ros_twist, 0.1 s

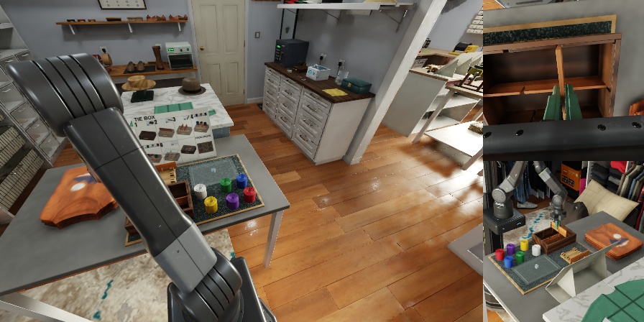R 480 182 117, 0 0 -100, 1 100 0, 5. Base. Camera -88 -27 728, 72 -25 -64, -33 -94 0

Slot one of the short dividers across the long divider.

twist: {linear: {x: 0.002, y: -0.001, z: -0.012}, angular: {x: 0.00, y: 0.00, z: 0.00}}
gripper: {position: 0.000}
cmd_vel: {linear: {x: 0.000, y: 0.000}, angular: {z: 0.00}}
